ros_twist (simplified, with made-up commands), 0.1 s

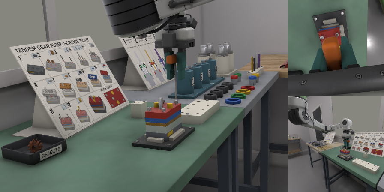R 619 -269 1007, 0 0 -100, -92 39 0, 21. Base. Camera 612 724 1169, 10 -97 -21, -99 -8 -6

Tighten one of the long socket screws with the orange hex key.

twist: {linear: {x: 0.006, y: 0.004, z: 0.022}, angular: {x: 0.00, y: 0.00, z: 0.00}}
gripper: {position: 0.000}
cmd_vel: {linear: {x: 0.000, y: 0.000}, angular: {z: 0.00}}
